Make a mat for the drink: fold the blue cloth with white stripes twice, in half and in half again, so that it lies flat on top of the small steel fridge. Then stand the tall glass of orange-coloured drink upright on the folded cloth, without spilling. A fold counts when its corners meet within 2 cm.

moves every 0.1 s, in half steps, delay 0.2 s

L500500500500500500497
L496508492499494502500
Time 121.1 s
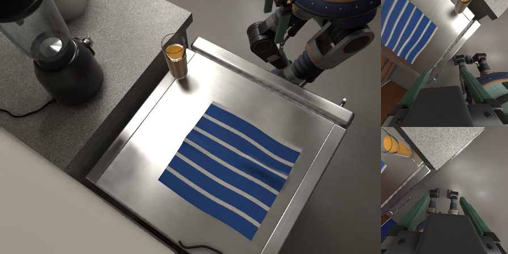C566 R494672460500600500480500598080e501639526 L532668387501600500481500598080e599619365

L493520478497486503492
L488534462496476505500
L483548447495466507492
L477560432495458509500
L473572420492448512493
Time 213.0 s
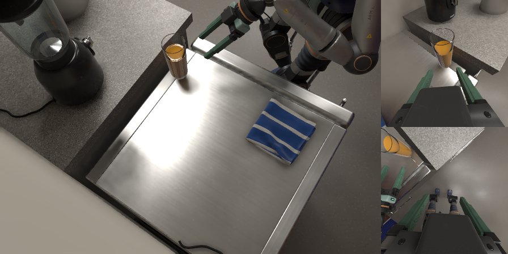C566 R494672460500600499480500598080e497627530 L490708405427567486481500598060e590697382

L456516497
L451518495
L450520493
L450520493
L448516490
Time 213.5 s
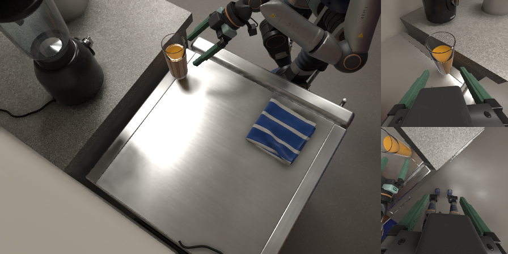C566 R494672460500600500480500598080e497627530 L479713403427567486481500598080e583698385

L448510490
L452508491
L460504494
L478502496
hold
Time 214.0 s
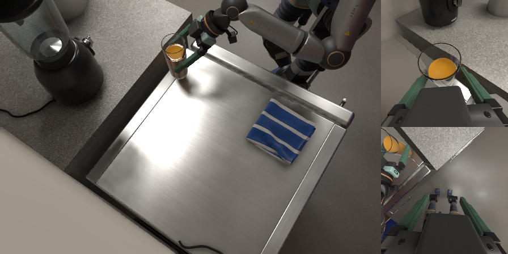C566 R494672460500600500480500598080e497627530 L465716401427567486481500598080e573698388

hold
L500500500500500500492
hold
hold
L500498500500500500492
hold
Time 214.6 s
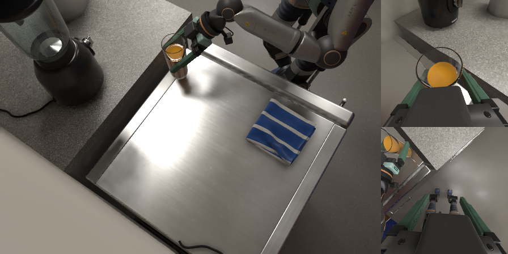C566 R494672460500600499480500598080e497627530 L465716401427567486481500598072e572698388

L500500500500500500492
hold
hold
hold
L500500500500500500492
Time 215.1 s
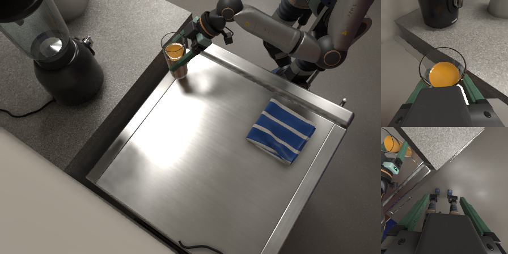C566 R494672460500600499480500598080e497627530 L465716401427567486481500598062e572698388

hold
hold
L502484501
L506466496
L516452480
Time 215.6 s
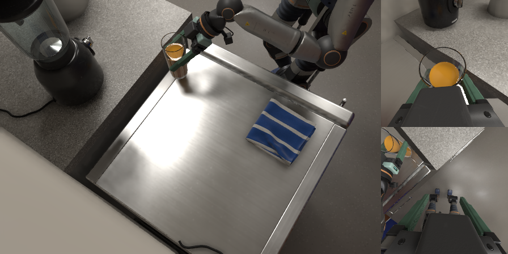C566 R494672460500600500480500598080e497627530 L465716401427567486481500598062e572698388

L536454464
L555466447
L563480437
L569490431
L574494431
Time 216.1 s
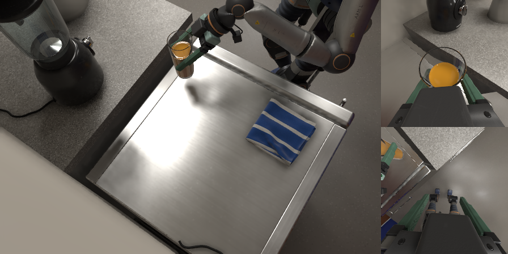C566 R494672460500600499480500598080e497627530 L474706392427567486481500598062e582694378

L575496431e595456453
L576496436
L577496438
L580498442
L582498442
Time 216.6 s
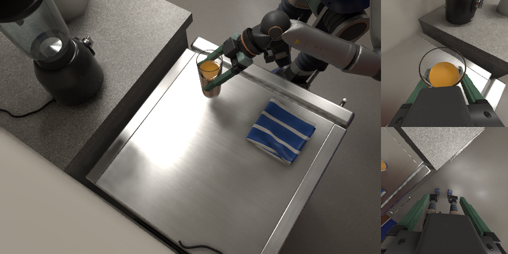C566 R494672460500600499480500598080e497627530 L494705374427567486481500598062e608682368

L584498443
L585498445
L586498450
L588502451
L583506453e560500558
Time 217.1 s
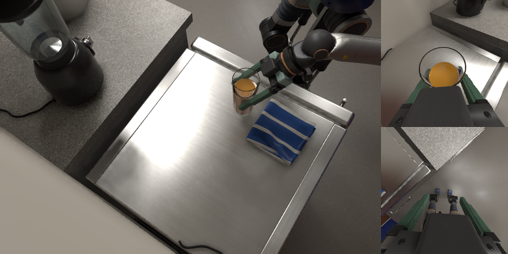C566 R494672460500600500480500598080e497627530 L516705360427567486482500598062e632675375

L574518459e542516562
L559526470e524526557
L543530479e511528546
L531524485e506520532
R499500502 L518512492
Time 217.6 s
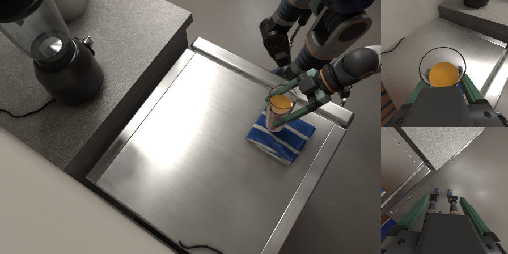C566 R494672460500600500480500598080e497627530 L535709349427566486481500598062e643678390

hold
L499498502501500498500
L499498502
hold
L502498501
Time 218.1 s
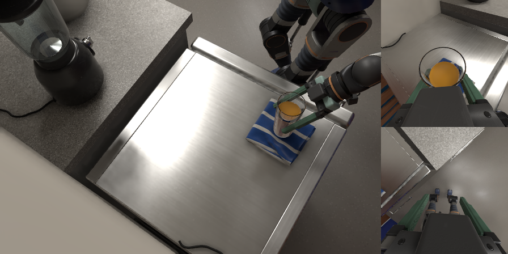C566 R494672460500600500480500598080e497627530 L538712348427567486481500598062e643679391

L502502501
L500508500
L500510500
L500508500
L501508503
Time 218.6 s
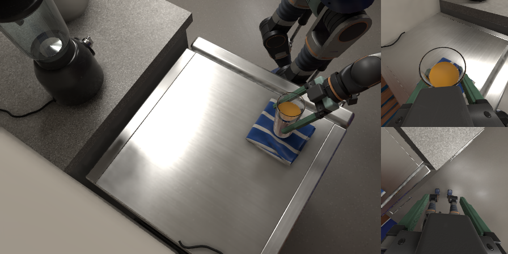C566 R494672460500600500480500598080e497627530 L538713348427567486481500598062e643679392

L501510503
L502510501
L500498500
hold
L500498500
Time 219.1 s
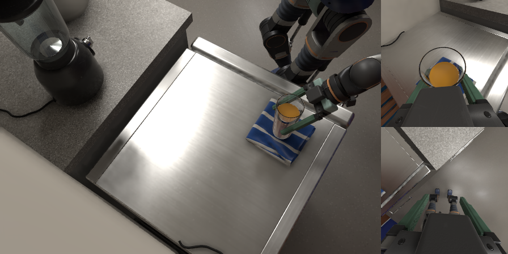C566 R494672460500600499480501598080e497627530 L538714348427567485481500598062e643680392

hold
hold
hold
L500500500500500500518
hold
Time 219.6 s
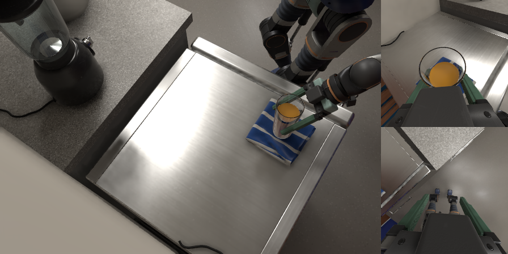C566 R494672460500600500480500598080e497627530 L538714348427567486481500598062e643680392

hold
hold
hold
hold
hold
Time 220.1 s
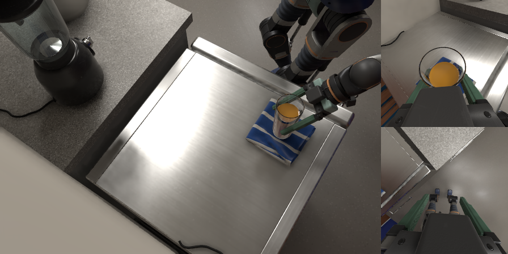C566 R494672460500600500480500598080e497627530 L538714348427567486481500598066e643680392

hold
hold
hold
L521494506
L543484509e525498538
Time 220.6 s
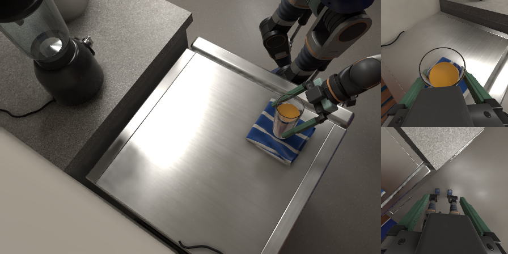C566 R494672460500600499480500598080e497627530 L538714348427567486481500598080e643680392

L556470509e520512556
L561458509e511520559
L559448508502502501500e505522553
L555440507e504512536
L546436502e498510516
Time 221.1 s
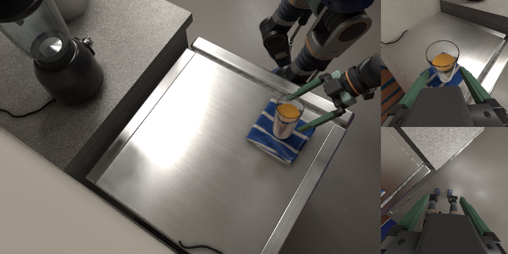C566 R494672460500600500480500598080e497627530 L550707350427567486481500598080e647682405

L537438498500500500500e497504501
L527446497
L520458497
L510478497
hold
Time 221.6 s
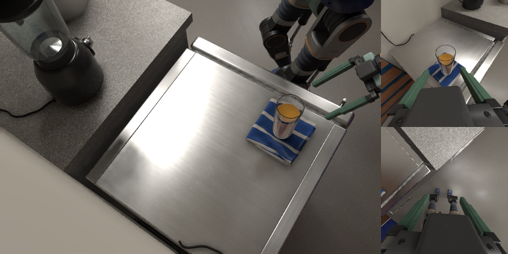C566 R494672460500600500480500598080e497627530 L561691350427567486481500598080e648682406

L500500500
hold
hold
hold
hold
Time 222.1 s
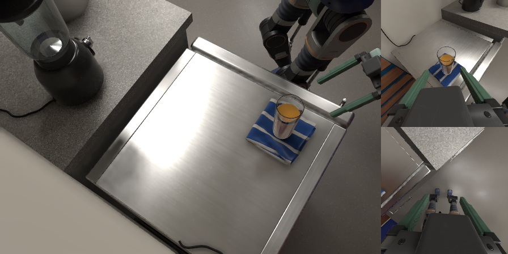C566 R494672460500600499480500598080e497627530 L562689350427567486481500598080e648681406

hold
hold
hold
hold
hold
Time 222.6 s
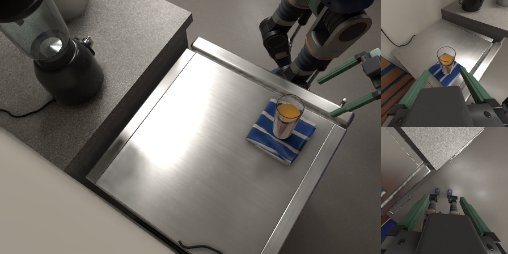C566 R494672460500600499480500598080e497627530 L562690350427567486481500598080e648681406

hold
hold
hold
hold
hold
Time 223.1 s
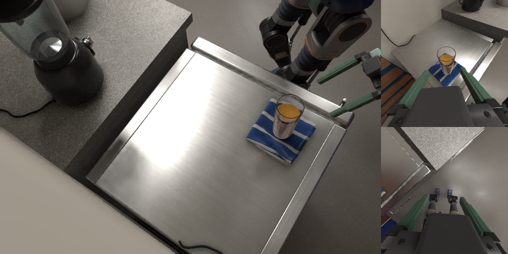C566 R494672460500600499480500598080e497627530 L562690350427567486481500598080e648681406

hold
hold
hold
hold
hold
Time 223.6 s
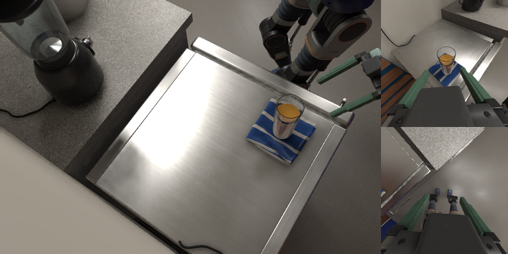C566 R494672460500600499480500598080e497627530 L562690350427567486481500598080e648681406

done
